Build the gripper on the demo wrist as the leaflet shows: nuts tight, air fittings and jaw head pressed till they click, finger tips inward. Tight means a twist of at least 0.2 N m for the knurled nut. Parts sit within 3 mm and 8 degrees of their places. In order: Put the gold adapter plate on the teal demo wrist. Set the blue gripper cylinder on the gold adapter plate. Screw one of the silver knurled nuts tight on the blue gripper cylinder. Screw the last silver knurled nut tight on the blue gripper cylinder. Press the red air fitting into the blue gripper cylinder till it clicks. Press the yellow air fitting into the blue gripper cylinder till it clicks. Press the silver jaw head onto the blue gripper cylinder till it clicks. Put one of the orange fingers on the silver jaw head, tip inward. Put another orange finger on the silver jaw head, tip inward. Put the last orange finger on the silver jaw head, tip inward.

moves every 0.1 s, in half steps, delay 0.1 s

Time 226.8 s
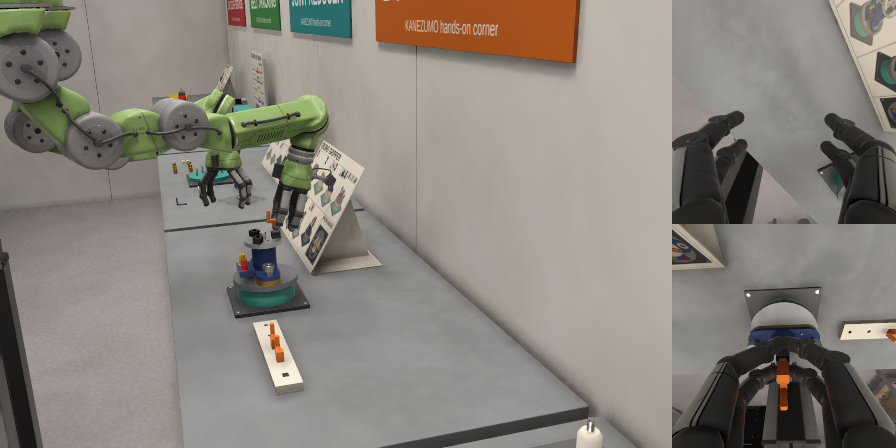C518 R469619624472596494524501403000t519495645i518505645m482511646r482486646e423553582 L424623697501600500594499465090t518553647i518447647m482448647r482553647e362576653

hold
R498504496
R499508498
R499510498
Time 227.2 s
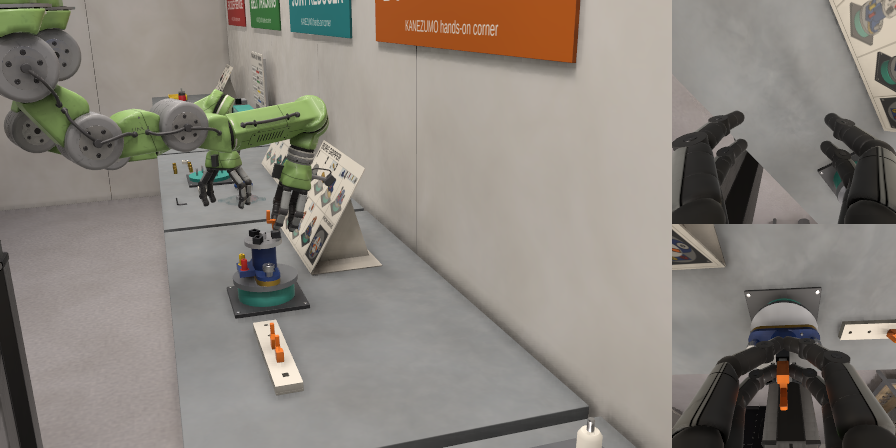C518 R469619624472596494524501403000t519495645i518505645m482511646r482486646e422553582 L423623697501600500594499465090t518553647i518447647m482448647r482553647e362576653

R499508498
R499506498
hold
hold
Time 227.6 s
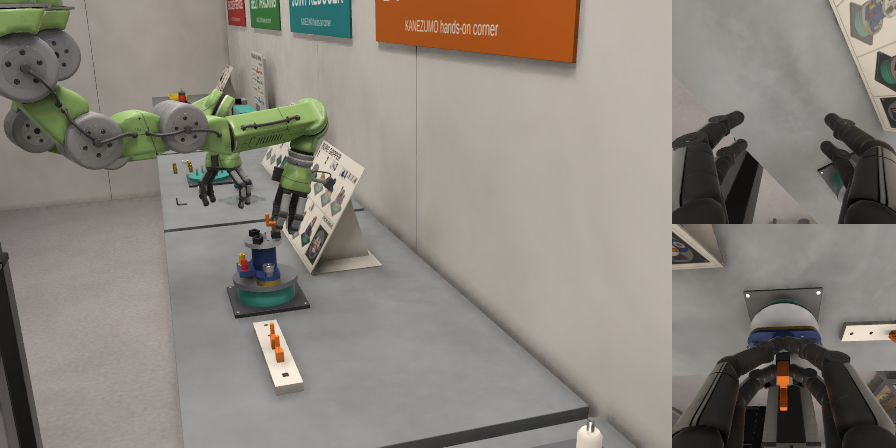C518 R468620624472596494524501403000t519495645i518505645m482511646r482486646e423554583 L423623697501600500594499465090t518553647i518447647m482448647r482553647e362576653

Ri500484492m500481491
Rt500505497i500491495m500487494r500513494
Rt500494500i500504500m500500499r500502499
Rt500487501i500514501m500508500r500495500
